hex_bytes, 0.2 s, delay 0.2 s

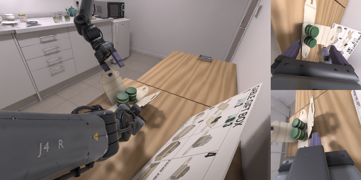R 29 372 388, 30 53 79, 77 36 -53, 0. L -81 300 615, 60 69 -42, 56 -73 -39, 94. Base. Camera 451, 3 56 83, 100 -6 0

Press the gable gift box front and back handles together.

8838188BB807804804FFF800800800800800800007800800800
